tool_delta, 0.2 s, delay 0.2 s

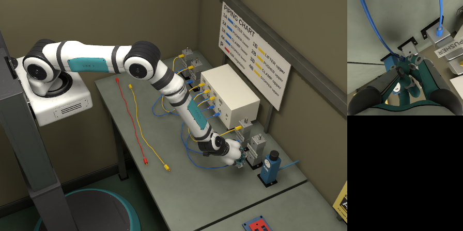R 274 1310 990, 59 76 28, 69 -65 32, 24, tips 0 32 89, 10 -1 145, -3 -11 124, 8 -14 107, -10 -1 145. Base. Camera 1398, 0 73 68, 100 0 0

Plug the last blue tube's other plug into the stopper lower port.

R500508509500500500506t500496510i484502490m491495487r504498487l515502490 B500500500
